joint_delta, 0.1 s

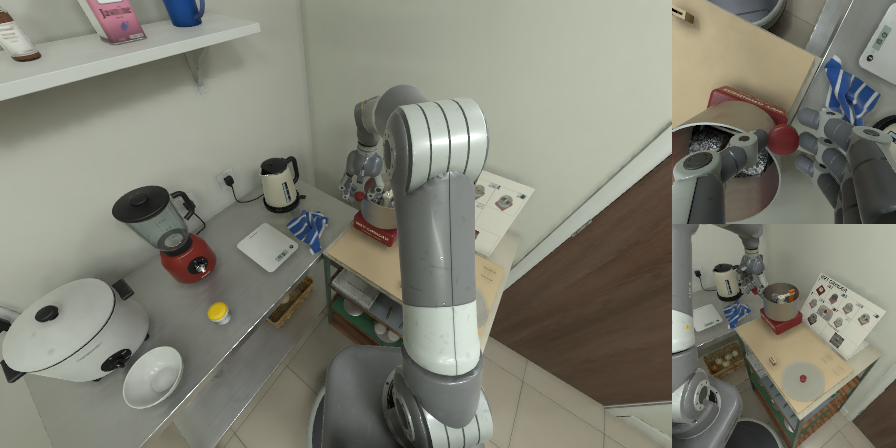R joints -17 31 -11 86 -12 74 -94, 652 114 1163, 1 4 -100, 22 97 5, 33, tips 0 -30 176, 30 24 178, 0 27 178, -30 25 177. Torso joints 880. Base. Camera 16 161 1746, 64 4 -76, 6 -100 0

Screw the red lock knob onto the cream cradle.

R572521545439456560259485t500502500i500500500m500497499r500500500 B500500500
